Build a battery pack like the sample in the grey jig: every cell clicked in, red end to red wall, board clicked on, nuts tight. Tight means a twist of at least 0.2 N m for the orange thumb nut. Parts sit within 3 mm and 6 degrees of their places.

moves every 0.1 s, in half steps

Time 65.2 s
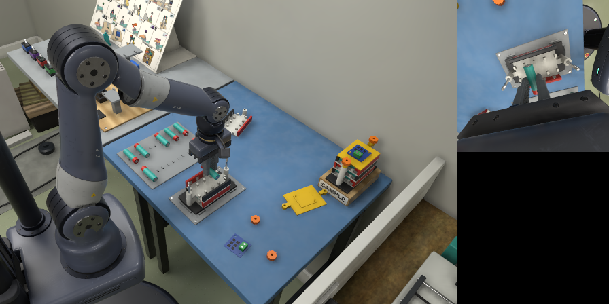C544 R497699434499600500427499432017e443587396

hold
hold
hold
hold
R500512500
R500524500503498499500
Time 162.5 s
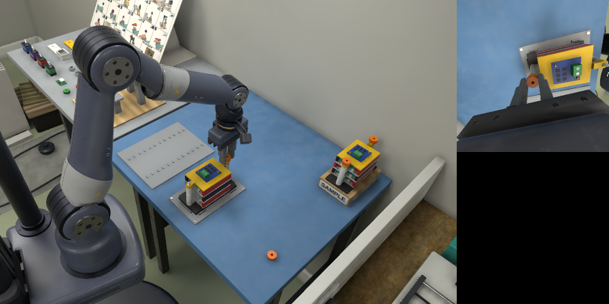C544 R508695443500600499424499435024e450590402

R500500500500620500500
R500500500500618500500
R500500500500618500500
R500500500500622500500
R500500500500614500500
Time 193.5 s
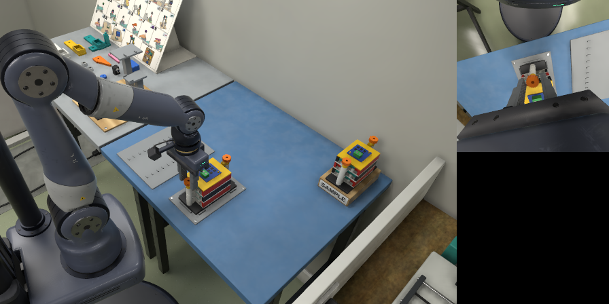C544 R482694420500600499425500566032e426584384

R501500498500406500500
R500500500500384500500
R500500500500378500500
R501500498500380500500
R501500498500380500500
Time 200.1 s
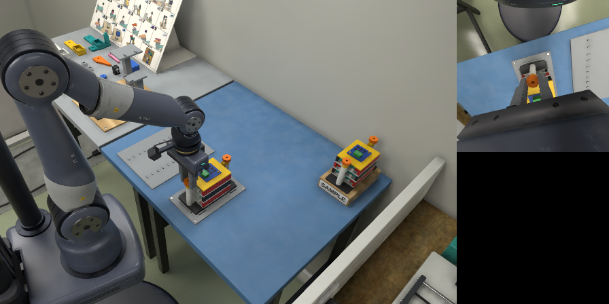C544 R482694420500600500430500571025e426584384

hold
hold
R501500498500474500500
R501500498500426500500
R501500498500392500500
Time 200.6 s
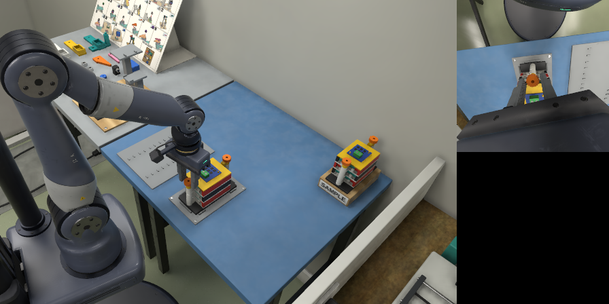C544 R483694420500600500414500551032e426584384

R500500500500382500500
R500500500500380500500
R501500498500382500500
R499500497500378500500
R498500499500382500500
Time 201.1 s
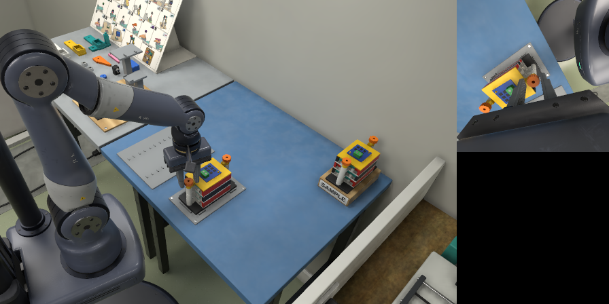C544 R482694420500600499417500445032e425584384

R500500500500382500500
R501500498500380500500
R501500498500378500500
R500498500500382500500
R500498500500378500500
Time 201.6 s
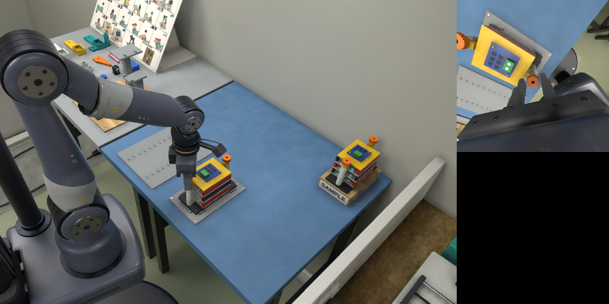C544 R482694420500600500514500401032e425584384

R501500498500382500500
R501500498500380500500
R500500500500382500500
R500500500500378500500
R501500498498380499500
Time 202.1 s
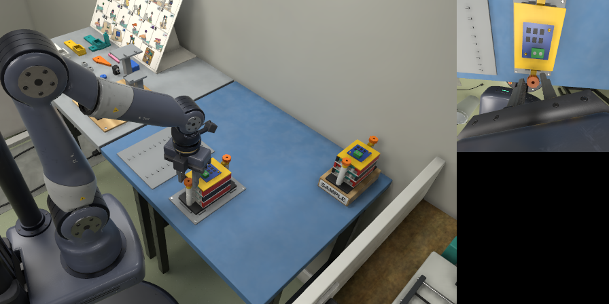C544 R482694420500600500595500469032e426584384

R501500498498380499500
R500500500500378500500
R500498500500382500500
R501498498500380500500
R501500498500380500500
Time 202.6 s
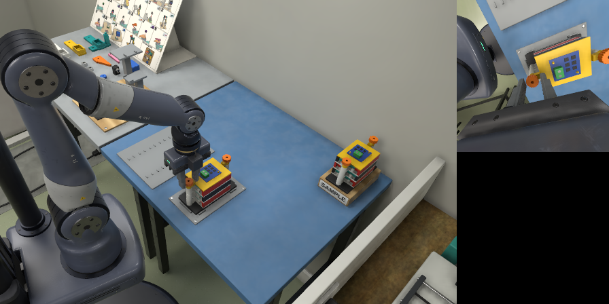C544 R483694420500600499569501572032e426584384

R501500498500380500500
R498500499500382500500
R498500499500378500500
R500500500500404500468
R501500498500456500500
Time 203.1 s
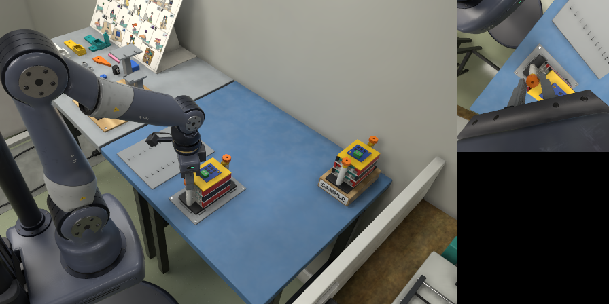C544 R482694420500600499472501596026e426584384

hold
hold
R500500500502528501500
R500500500502576501500
R500500500500610500500
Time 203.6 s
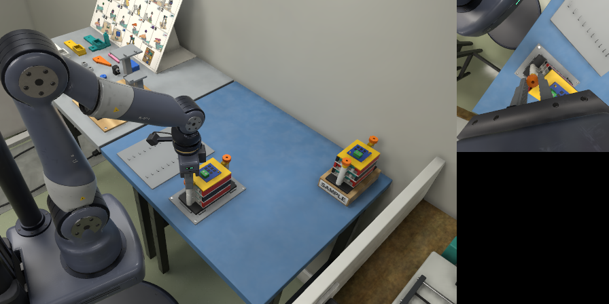C544 R482694420499600499492500600023e426584384

R500500500501618498500
R500500500501620498500
R500500500500620500500
R500500500502622501500
R500498500502620501500
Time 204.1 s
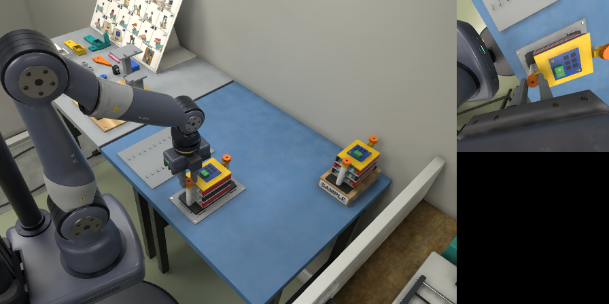C544 R482694420500600499586500550023e426584384

R500498500500618500500
R500500500500618500500
R500500500500620500500
R500500500500620500500
R500500500500622500500
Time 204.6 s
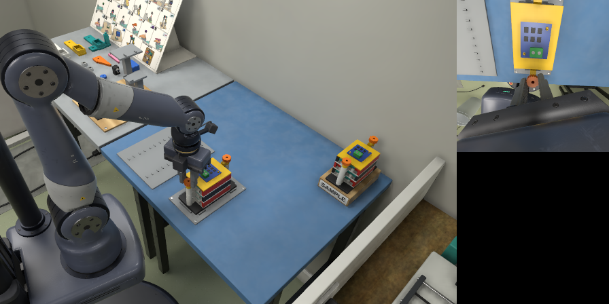C544 R482694420500600499584500445023e426584384

R500498500500622500500
R500498500500620500500
R500500500500620500500
R500500500500620500500
R500498500500620500500
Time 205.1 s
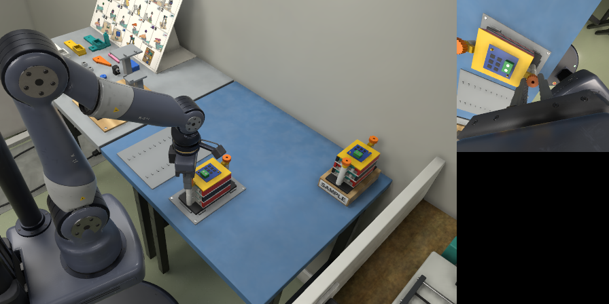C544 R482694420500600499485499401023e426584384

R500498500500618500500
R500498500500622500500
R500498500500622500500
R500500500500620500500
R500498500500620500500
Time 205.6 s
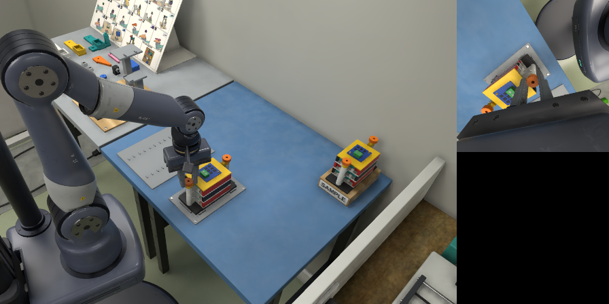C544 R482694420500600500405499470023e426584384

R500498500500618500500
R500498500500620500500
R500498500500622500500
R500498500500592500500
R500498500500546500500
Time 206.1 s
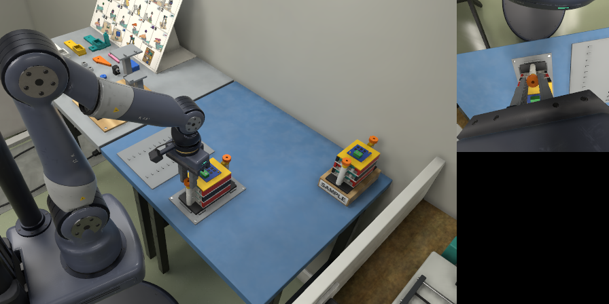C544 R482694420500600500426500567023e426584384

hold
hold
R500498500500500500515
R500498500500500500509
hold
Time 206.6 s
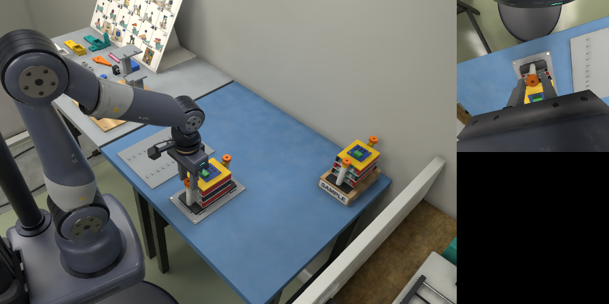C544 R482694420500600500430500571032e426584384

R501500498
R501500498500490500500
R501500498500450500500
R500500500500406500500
R500500500500382500500
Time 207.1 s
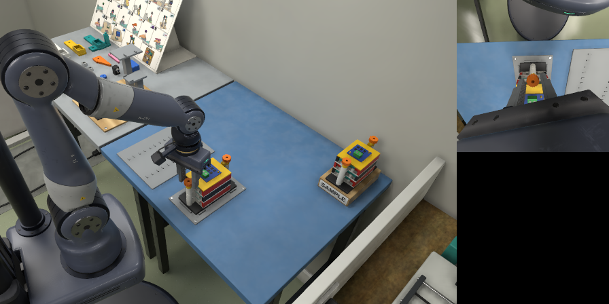C544 R482694420500600499409500542032e426584384

R501500498500378500500
R501500498500382500500
R498500499500378500500
R498500499500380500500
R501500498500382500500
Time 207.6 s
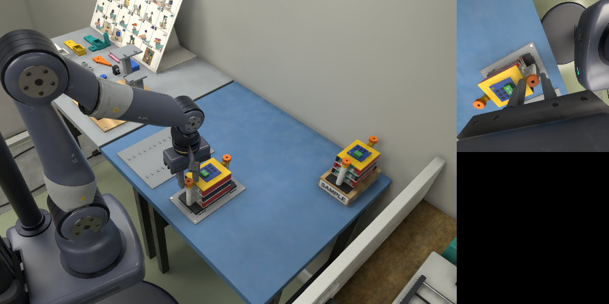C544 R482694420500600500423500436032e426584384

R501500498500380500500
R500498500500378500500
R500498500500380500500
R501500498500382500500
R501500498500380500500
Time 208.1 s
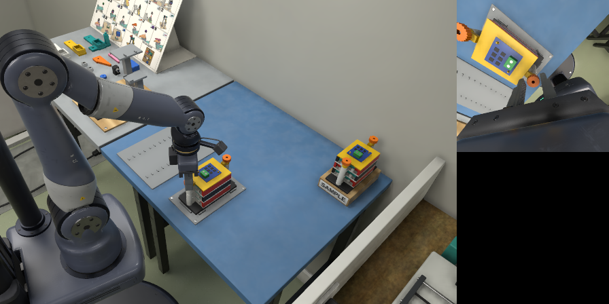C544 R482694420500600500524500403032e425584384

R500500500500380500500
R500500500500378500500
R501500498500380500500
R501500498498382499500
R501500498498380499500
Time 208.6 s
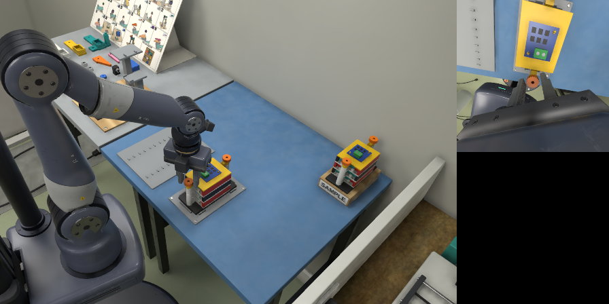C544 R483694420500600500598500479032e426584384

R500498500500378500500
R500498500500378500500
R501500498500380500500
R501500498500382500500
R500500500500380500500
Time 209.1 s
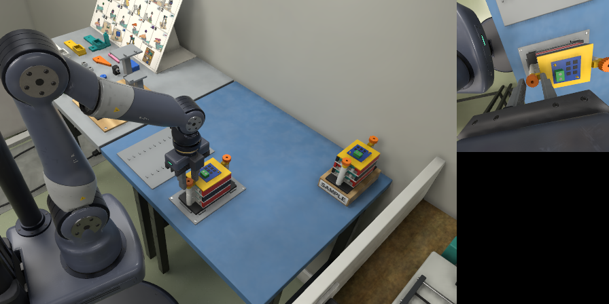C544 R483694420500600499560501580032e426584384

R498500499500382500500
R499500497500378500500
R501500498500386500468
R500500500500430500500
R500498500500476500500
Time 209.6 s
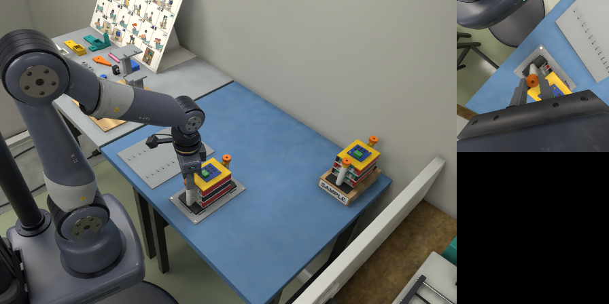C544 R482694420500600499469501595024e426584384

hold
R500498500502508501500
R500498500502550501500
R500498500500596500500
R500498500500618500500
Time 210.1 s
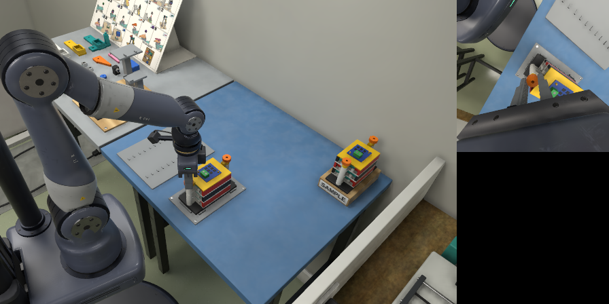C544 R483694420500600500503500600022e426584384

R500498500500620500500
R500500500500620500500
R500500500500618500500
R500498500500618500500
R500498500500620500500
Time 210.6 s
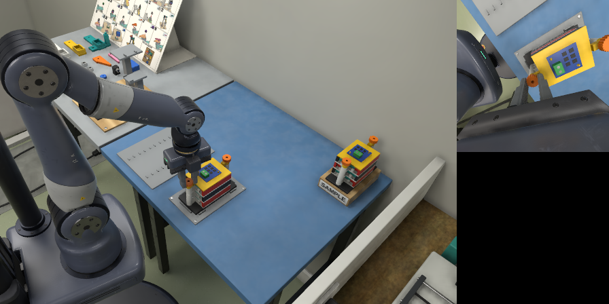C544 R482694419500600500591500541022e426584384

R500498500500620500500
R500498500500618500500
R502498501500618500500
R502498501502620501500
R502498501503622499500
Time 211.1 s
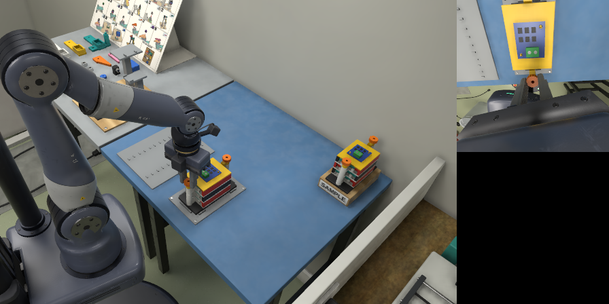C544 R482694419500600499577500436022e426584384

R502498501501622498500
R502498501500622500500
R502498501500622500500
R502498501500622500500
R502498501500618500500
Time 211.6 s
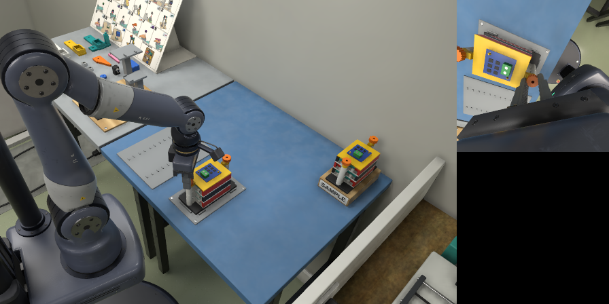C544 R482694420500600499475499403022e426584384

R503500499500620500500
R503500499501622498500
R503498499500620500500
R500498500500620500500
R500498500500620500500
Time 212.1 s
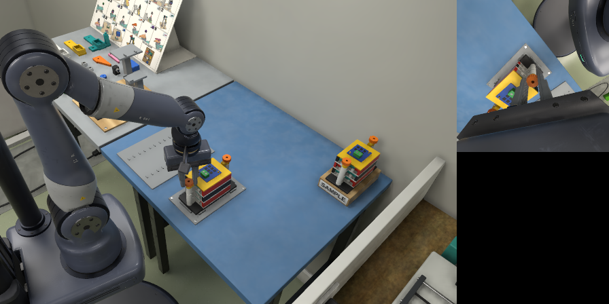C544 R482694420500600500402500481022e426584384

R500498500500618500500
R501498498500622500500
R501498498500612500500
R500498500500570500500
R500498500500526500500
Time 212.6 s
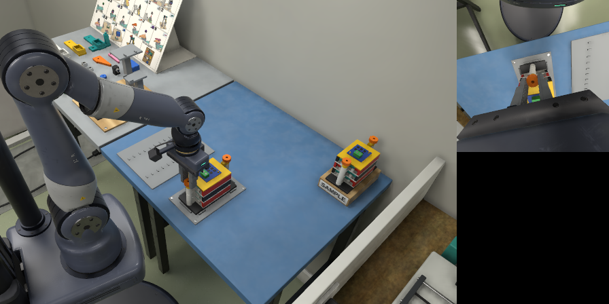C544 R482694420500600500428500570022e426584384

hold
hold
R500498500500500500514
R500498500500500500510
hold
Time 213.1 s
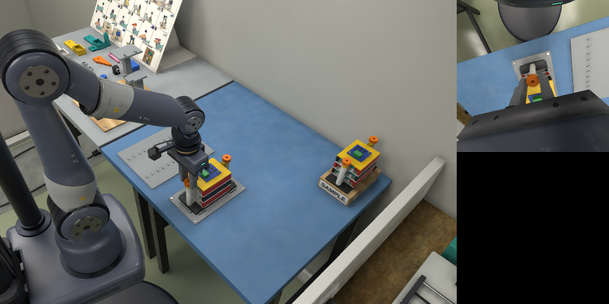C544 R483694420500600500430500571031e426584384

hold
R501500498500492500500
R501500498500454500500
R501500498500414500500
R499500497500394500500
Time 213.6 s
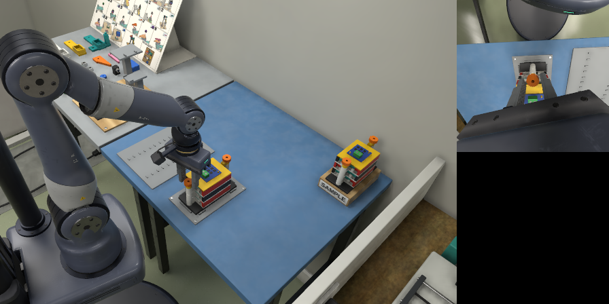C544 R483694420500600500411500545032e426584384

R498500499500390500500
R500500500500390500500
R500500500500388500500
R501500498500392500500
R501500498500392500500
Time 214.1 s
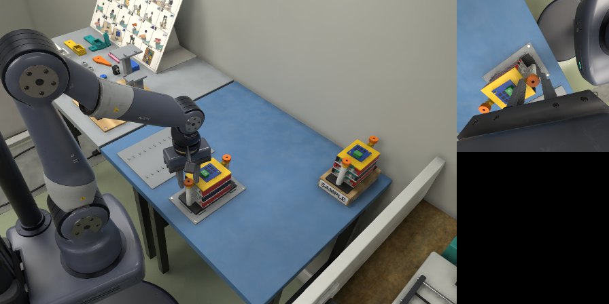C544 R482694420500600499416500446032e426584384

R501500498500392500500
R500498500500392500500
R500498500500390500500
R500500500500392500500
R501500498500392500500
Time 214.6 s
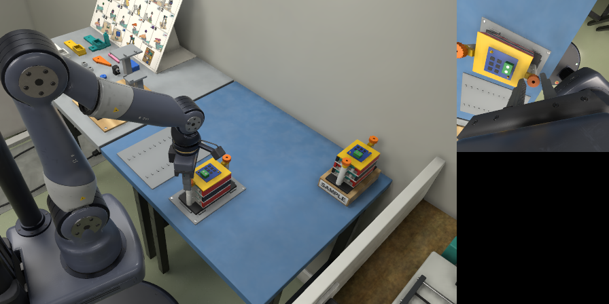C544 R483694420500600500501500400032e426584384

R501500498500390500500
R501500498500390500500
R500500500500390500500
R498500499500392500500
R499498497498390499500
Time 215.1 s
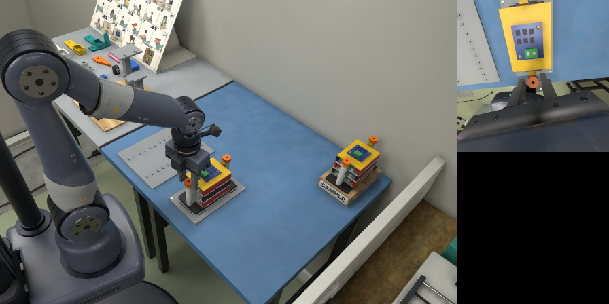C544 R482694420500600500587500450032e426584384

R501498498498392499500
R500500500500390500500
R500500500500388500500
R501500498500400500468
R501500498500438500500
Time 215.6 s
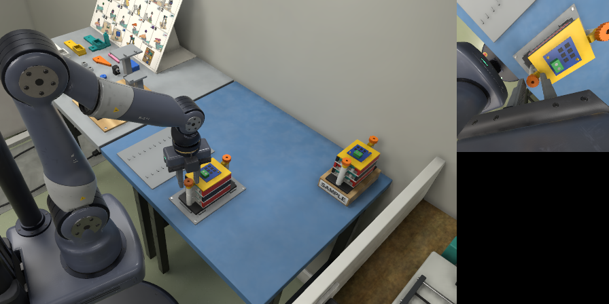C544 R482694420500600500589500546032e426584384

R500500500500478500500
hold
R500500500500508500500
R500500500500548500500
R500500500500592500500
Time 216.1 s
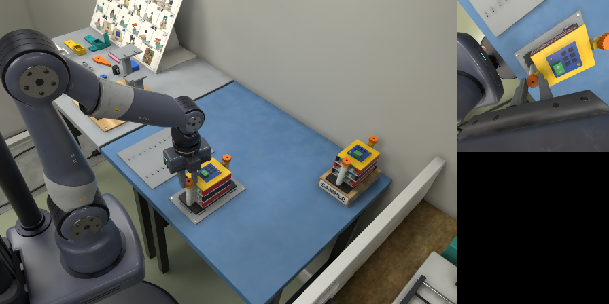C544 R482694420500600499591501541023e426584384

R500500500500614500500
R500500500500620500500
R500500500500618500500
R500500500500618500500
R500500500500618500500
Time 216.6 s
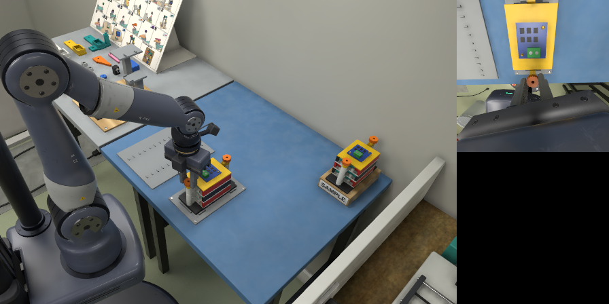C544 R482694420500600500580500439023e426584384

R500500500500620500500
R500500500500620500500
R500500500500618500500
R500498500500608500500
R500498500500600500500
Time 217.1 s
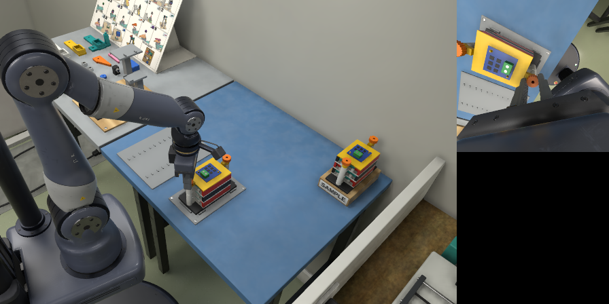C544 R482695420500600500484500401023e426584384

R500498500500594500500
R500498500500596500500
R500498500500596500500
R500498500500594500500
R502498501500596500500
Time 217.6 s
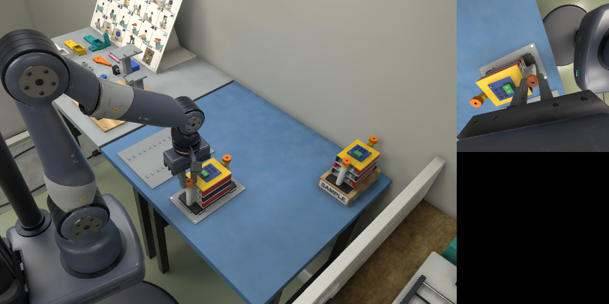C544 R482695420500600499415499447024e426584384

R502498501500592500500
R502500501501558498500
R501500498501522498500
hold
hold
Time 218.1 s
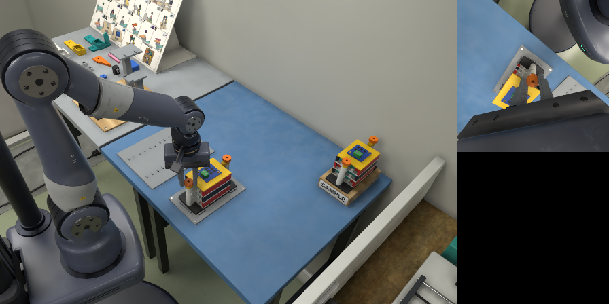C544 R482694420500600500401500488024e426584384

R501500498500500500500
R501500498500512500500
R500500500500534500500
R500500500500550500500
R501500498500558500500
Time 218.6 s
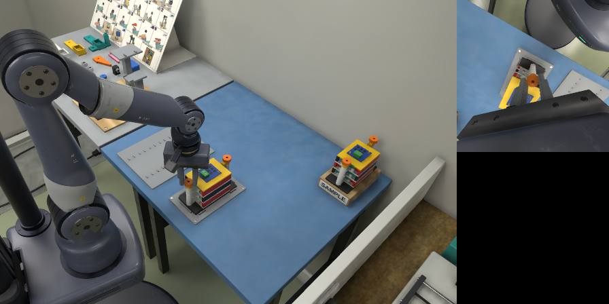C544 R482695420500600500400500510024e426584384

R501498498500548500500
R501498498500526500500
hold
hold
hold
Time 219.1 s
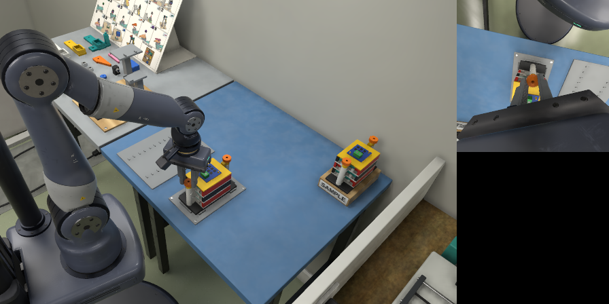C544 R482695419500600499405500532022e426584384

R500498500500524500500
R500500500500548500500
R500500500500560500500
R500498500500556500500
R500498500500536500500
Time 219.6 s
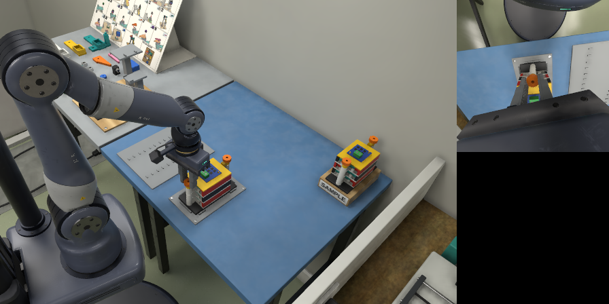C544 R482695420500600499423500564023e426584384

R500500500502514501500
hold
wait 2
R500500500500502500500
hold
R500500500500502500515
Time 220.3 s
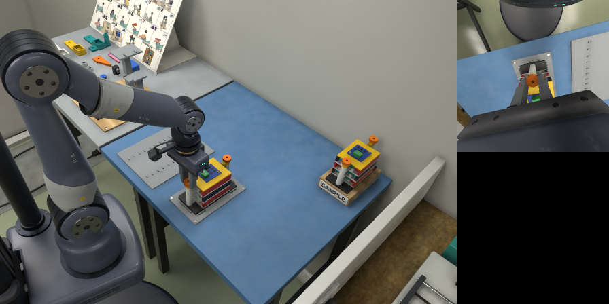C544 R482695420500600500427500568022e426584384

R500500500500502500510
R501500498500500500500
hold
R501498498500480500500
R500498500500440500500
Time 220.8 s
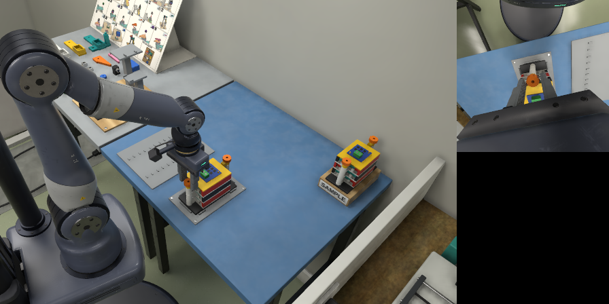C544 R483694420500600500424500565032e426584384

R500500500500410500500
R500500500500400500500
R501500498500398500500
R501500498500398500500
R499500497500398500500
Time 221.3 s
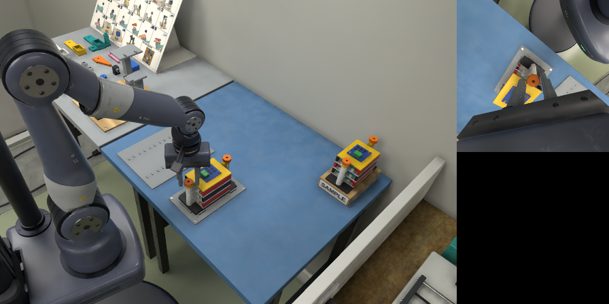C544 R483694420500600500402500479032e426584384

R498500499500396500500
R500498500500396500500
R500498500500398500500
R501500498500398500500
R501500498500396500500
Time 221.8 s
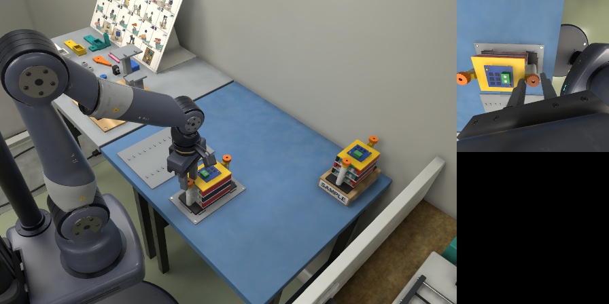C544 R482694420500600500461500408032e426584384

R501500498500414500500
R500500500500458500500
hold
hold
R501500498500500500468
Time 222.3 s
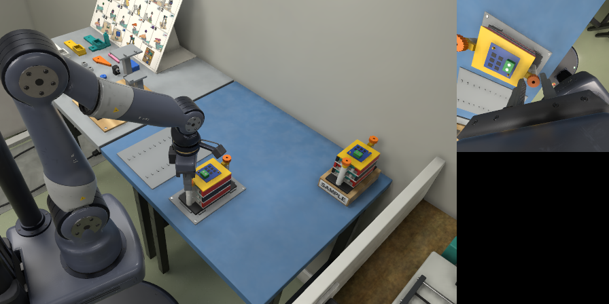C544 R482695420500600500499500400032e426584384

hold
hold
hold
R500498500500512500500
R500498500500534500500
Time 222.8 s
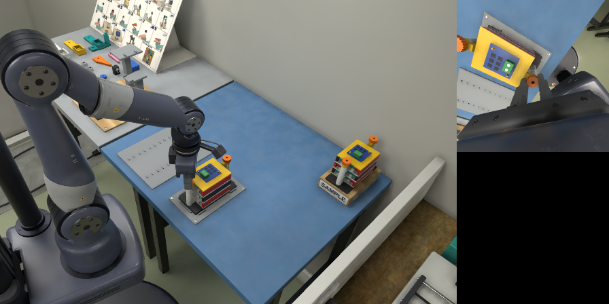C544 R483695419500600500497500400023e426584384

R500498500500554500500
R500498500502562501500
R500500500502552501500
R500500500500528500500
hold
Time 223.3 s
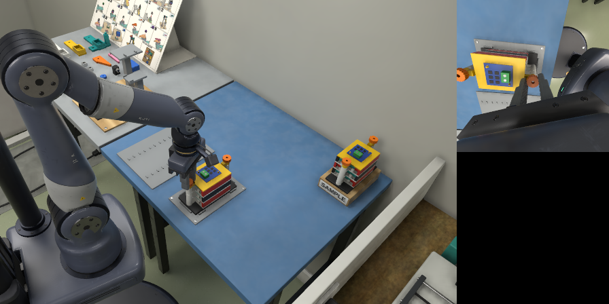C544 R482695419500600500458499409024e426584384

hold
hold
R500498500500526500500
R500500500500550500500
R502500501502558501500
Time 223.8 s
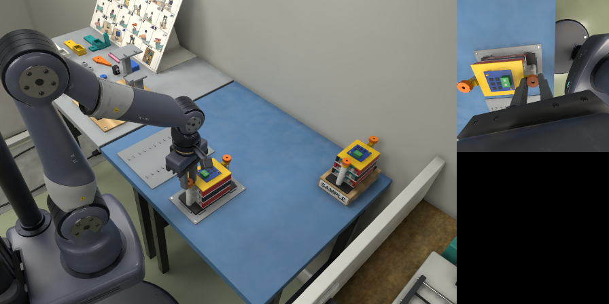C544 R482695419500600499438499422023e426584384

R502500501502554501500
R502500501500534500500
hold
hold
hold
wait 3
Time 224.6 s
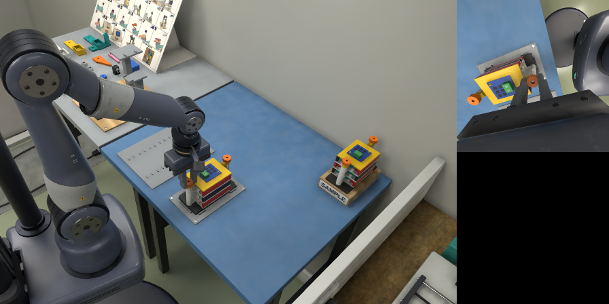C544 R482695419499600499424499436022e426584384

hold
R500498500501502498514
hold
R500500500
hold
